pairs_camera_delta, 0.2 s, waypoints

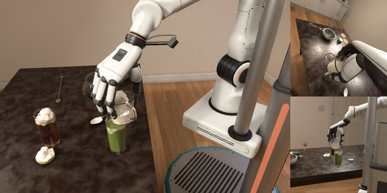R -71 31 761, -1 84 54, -69 39 -61, 71, tips 23 18 177, 31 110 178, 5 113 178, -18 106 172, -39 105 155. Camera 671, -1 -84 -54

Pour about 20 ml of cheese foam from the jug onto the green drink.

position x=-1 y=+1 z=+2 rotation rx=+3.0 ry=-2.1 rz=+2.2 grip=-15 thumb thumb_x=+2 thumb_y=+45 thumb_z=-10 index index_x=-1 index_y=-24 index_z=-5 middle middle_x=+1 middle_y=-17 middle_z=-3 ring ring_x=+1 ring_y=-5 ring_z=-1 little little_x=+0 little_y=+0 little_z=+0
